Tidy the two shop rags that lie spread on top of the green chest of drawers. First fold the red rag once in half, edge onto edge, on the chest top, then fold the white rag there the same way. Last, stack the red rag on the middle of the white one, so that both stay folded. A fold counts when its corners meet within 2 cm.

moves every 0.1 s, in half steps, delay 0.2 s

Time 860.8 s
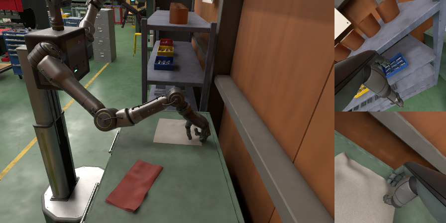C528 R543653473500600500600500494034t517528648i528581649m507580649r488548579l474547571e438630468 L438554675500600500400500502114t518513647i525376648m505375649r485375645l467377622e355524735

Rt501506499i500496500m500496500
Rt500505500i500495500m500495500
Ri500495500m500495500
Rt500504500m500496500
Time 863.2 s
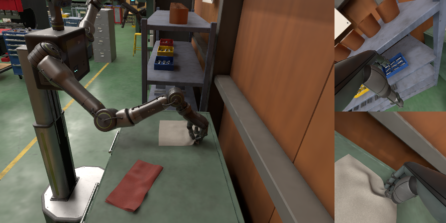C528 R543653473501600500600499493000t518543647i529561649m507560648r489548570l475547563e437630468 L439554675500600500400500502114t518513647i525376648m505375649r485375645l467377622e354523735

Rr499502498l500501499
hold
Rr500502499l500501499
Rl500501500
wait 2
R495496498500498496500t502520493i497490496m500491495
R490488498498496492500t502523492i497489496m500490495
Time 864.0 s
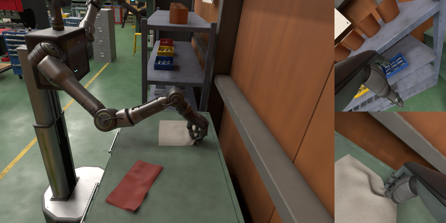C528 R543653473501600500600499493000t518543647i529561649m507560648r488551567l474550560e437630468 L439554675500600500400500502114t518513647i525376648m505375649r485375645l467377622e354523735

R480474496499492483500
R467458496500490476500t502523491m498489495
R452452496501486469500t502524491i496488495
R441452497502484466500m498488494
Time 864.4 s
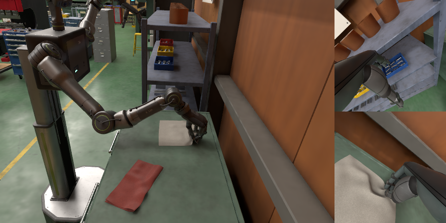C528 R542651473507600500600493496000t518545647i528558648m509559648r488551567l474550561e435632466 L439554675500600500400500502114t518513647i525376648m505375649r485375645l467377622e354524735

R434460496502484466500i498493497
R429468494503484468500
R426480493503486470500
R423490492504486471500
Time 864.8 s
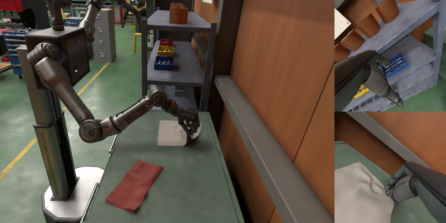C528 R534643472526597501596474504000t519546647i527556648m508559649r488551567l474550561e423639457 L439553675500600500400500502114t518513647i525376648m505375649r485375645l467377622e355524735

R424500494505488473500
R427506495504488476500
R440508495504490480500
R454506495503494488500
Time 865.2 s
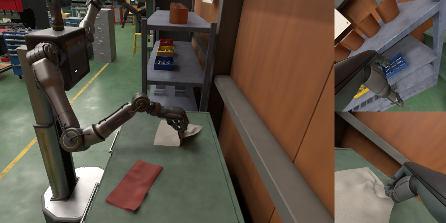C528 R522641471542591505590458511000t519546647i527556648m508559649r488551567l474550561e407645447 L439553675500600500400500502114t518513647i525376648m505375649r485375645l467377622e354523735

R472504498503496492500
R487502500
hold
hold
